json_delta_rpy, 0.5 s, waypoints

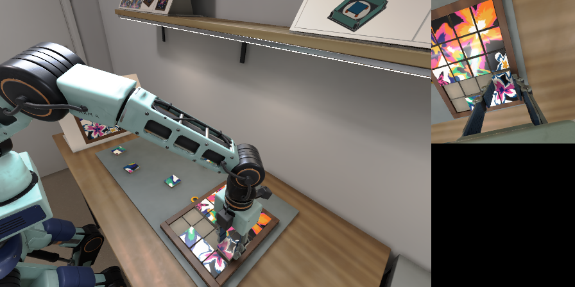R 426 -482 63, 0 1 -100, 1 -100 -1, 48. Base. Camera 163 -657 598, 59 58 -56, 72 -69 6

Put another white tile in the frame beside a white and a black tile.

{"arm": {"position": {"x": 0.5, "y": -0.8, "z": -2.0}, "rotation": {"roll": -0.4, "pitch": -0.2, "yaw": 0.0}, "grip": 0.28}, "base": {"forward": 0.0, "left": -0.2, "turn_left": 0.0}}
